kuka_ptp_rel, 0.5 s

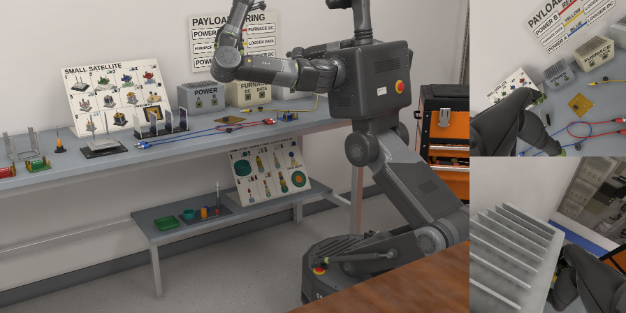R joints 106 30 -106 69 -114 97 -39, 650 -308 838, 24 0 -97, -13 -99 -3, 4, tips 17 33 106, 18 58 108, 6 45 62, -10 44 56, -22 42 51. L joints 117 62 -60 109 86 -105 44, 453 299 1112, 0 0 -100, -100 1 0, 96, tips 15 12 123, 21 -106 124, 4 -106 125, -13 -107 122, -28 -104 102. Torso joints 180. Base. Camera -1069 1425 1341, 76 -56 -33, -60 -80 -4

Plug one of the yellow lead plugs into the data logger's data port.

R: PTP_REL {A1 -0.02, A2 0.05, A3 -0.03, A4 -0.06, A5 -0.04, A6 -0.11, A7 -0.05}
R: GRIP(5.2)
R: SET_thumb({thumb_x -2.4, thumb_y -17.3, thumb_z 9.2})
R: SET_index({index_x -4.3, index_y 19.9, index_z 12.1})
L: PTP_REL {A1 0.07, A2 0.05, A3 0.06, A4 0.14, A5 0.08, A6 -0.08, A7 0.09}
